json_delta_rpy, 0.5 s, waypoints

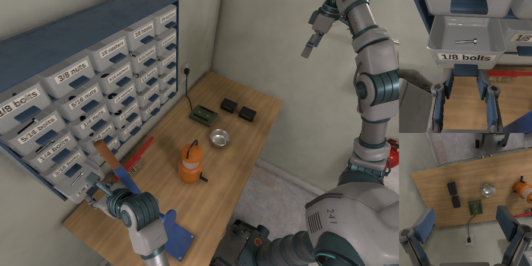R 423 -371 572, 0 0 -100, 0 100 0, 96. L 674 434 346, 81 11 -57, 14 -99 0, 39. Base. Camera 333 475 954, 32 -53 -78, -79 -61 9

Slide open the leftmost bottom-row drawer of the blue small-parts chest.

{"right": {"position": {"x": -0.1, "y": 0.3, "z": 0.1}}, "left": {"position": {"x": -40.9, "y": -5.4, "z": 0.0}, "rotation": {"roll": -0.1, "pitch": 0.1, "yaw": 0.3}, "grip": 0.31}}
